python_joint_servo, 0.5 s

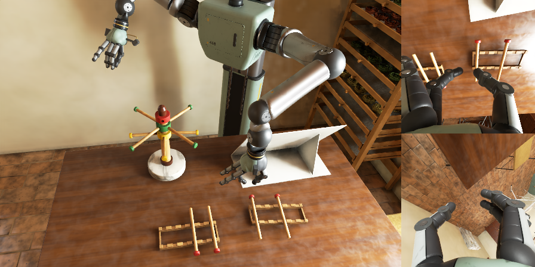R joints 147 57 -123 124 -74 6 135, 537 -294 403, 50 0 -87, 82 32 47, 48, tips 0 -34 145, 23 32 146, 0 31 147, -23 102 129. L joints 114 51 -131 87 -69 16 67, 558 411 174, 0 0 -100, -55 83 0, 19, tips 0 19 144, 23 -101 130, 0 -17 146, -23 -102 129. Torso joints 728. Base. Camera 1220 646 1036, -60 -42 -68, -59 81 2
right.servo_j([2.558, 1.002, -2.153, 2.166, -1.283, 0.103, 2.357])
right.gripper.move(0.048)
right.move_thumb(0.000, -0.034, 0.145)
right.move_index(0.023, 0.032, 0.146)
right.move_middle(0.000, 0.031, 0.147)
right.move_ring(-0.023, 0.102, 0.129)
left.servo_j([1.993, 0.894, -2.282, 1.526, -1.206, 0.278, 1.175])
left.gripper.move(0.019)
left.move_thumb(0.000, 0.019, 0.144)
left.move_index(0.023, -0.101, 0.130)
left.move_middle(0.000, -0.017, 0.146)
left.move_ring(-0.023, -0.102, 0.129)
torso.move(0.728)
base.move(0.000, 0.000, 0.000)

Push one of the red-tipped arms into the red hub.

right.servo_j([2.558, 1.003, -2.154, 2.167, -1.283, 0.102, 2.357])
right.move_index(0.023, 0.032, 0.147)
right.move_middle(0.000, 0.032, 0.147)
left.servo_j([1.721, 0.918, -2.165, 1.295, -1.130, 0.210, 1.073])
left.move_index(0.023, -0.103, 0.129)
